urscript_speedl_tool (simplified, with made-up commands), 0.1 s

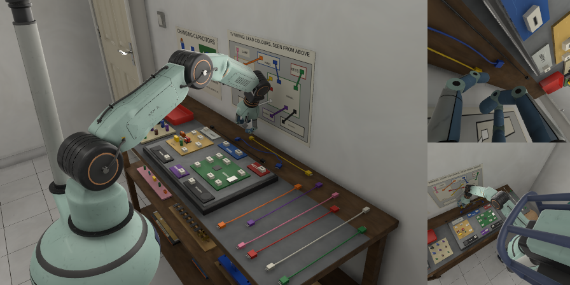R 66 679 1335, -22 88 43, -70 -45 56, 36, tips 0 -28 146, -19 -11 107, -25 14 146. Base. Camera 758, -4 49 87, 100 8 0

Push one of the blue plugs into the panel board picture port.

speedl(in_tool([-0.004, -0.008, 0.021, 0.04, -0.01, -1.17]), a=5)
rq_move(190)
set_thumb([0.000, -0.004, -0.012])
set_index([0.002, 0.005, -0.021])
set_middle([0.000, 0.000, 0.000])
set_base([0.000, 0.000, 0.00])
